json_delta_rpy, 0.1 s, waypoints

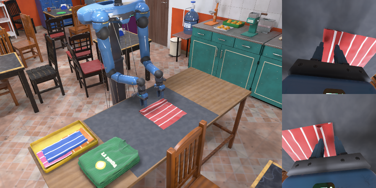R 455 -121 860, 13 0 -99, -99 0 -13, 36. L 461 80 860, 12 0 -99, 99 0 12, 36. Base. Camera 1590 -1091 1981, -64 53 -56, 66 75 -3

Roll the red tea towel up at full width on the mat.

{"right": {"position": {"x": -5.9, "y": -0.4, "z": -10.3}, "rotation": {"roll": 0.1, "pitch": -0.2, "yaw": 0.0}, "grip": 0.41}, "left": {"position": {"x": -5.9, "y": -0.4, "z": -10.3}, "rotation": {"roll": 0.0, "pitch": 0.6, "yaw": 0.0}, "grip": 0.42}, "base": {"forward": 0.2, "left": 0.0, "turn_left": 0.0}}
